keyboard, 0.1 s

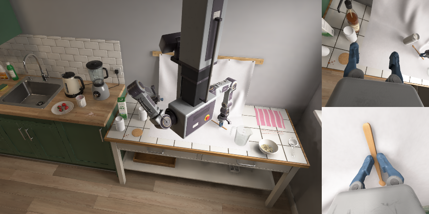R 552 1418 1423, 0 100 0, -70 0 -72, 7. L -37 1053 1347, 10 67 74, 99 0 -13, 72. Base. Camera 2236, 0 64 76, 100 0 0

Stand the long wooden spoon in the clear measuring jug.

R> a3 s10 e3
